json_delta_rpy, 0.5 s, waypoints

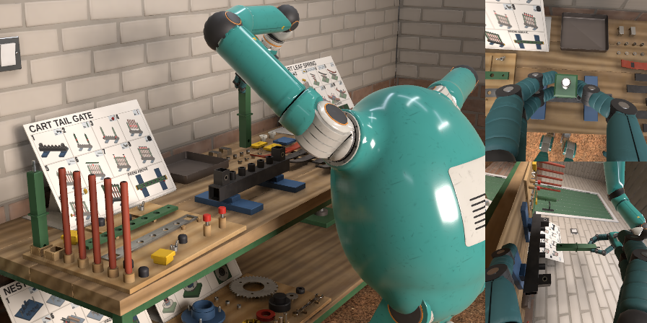R 288 -174 962, 23 95 21, -24 -15 96, 126, tips 0 -75 146, 12 74 147, -12 74 147. L 501 57 1180, 56 11 -82, 20 -98 0, 18, tips 0 18 145, 12 -18 146, -12 -18 146. Base. Camera -935 1416 1523, 70 -66 -28, -69 -73 -1

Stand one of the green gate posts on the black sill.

{"right": {"position": {"x": -0.3, "y": -0.2, "z": -0.2}, "rotation": {"roll": 0.0, "pitch": 0.1, "yaw": 0.0}, "thumb": {"thumb_x": 0.0, "thumb_y": 0.1, "thumb_z": 0.0}, "index": {"index_x": 0.0, "index_y": -0.1, "index_z": 0.0}, "middle": {"middle_x": 0.0, "middle_y": -0.1, "middle_z": 0.0}}, "left": {"position": {"x": 10.4, "y": -153.1, "z": -16.2}, "rotation": {"roll": -0.2, "pitch": -0.1, "yaw": -0.2}, "grip": 0.03, "thumb": {"thumb_x": 0.0, "thumb_y": -30.0, "thumb_z": -16.0}, "index": {"index_x": 0.0, "index_y": 25.1, "index_z": -11.3}, "middle": {"middle_x": 0.0, "middle_y": 25.2, "middle_z": -11.4}}, "base": {"forward": -0.1, "left": 0.1, "turn_left": 0.0}}
